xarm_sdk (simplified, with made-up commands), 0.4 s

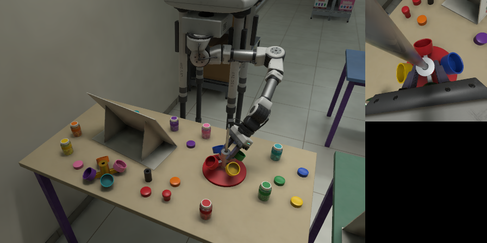R 598 273 102, 44 -43 -79, -70 -71 0, 39. Base. Camera 1470 478 926, -73 -35 -59, -42 91 -2
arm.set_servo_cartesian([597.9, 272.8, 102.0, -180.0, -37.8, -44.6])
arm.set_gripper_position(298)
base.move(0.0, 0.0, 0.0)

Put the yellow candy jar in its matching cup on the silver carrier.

arm.set_servo_cartesian([597.9, 273.8, 103.8, -180.0, -37.9, -44.6])
arm.set_gripper_position(414)
base.move(-0.1, 0.0, 0.0)
